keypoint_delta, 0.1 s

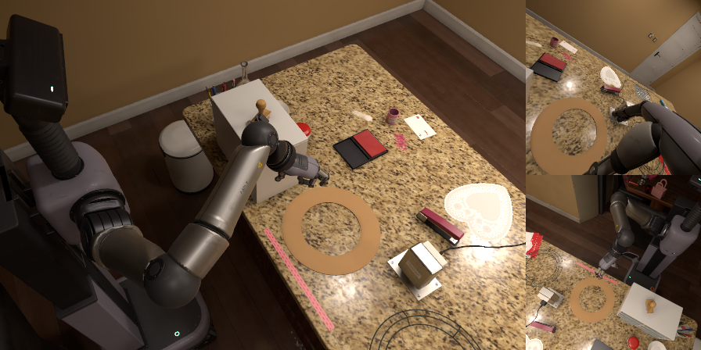R 88 755 518, -3 99 12, 100 3 -3, 81, tips 12 -11 103, 20 88 105, 5 90 105, -9 34 55. Camera 1026, 0 82 57, 100 0 0

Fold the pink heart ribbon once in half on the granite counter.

R498528476507502507502499466t500500500i500501500m500500500r500500500
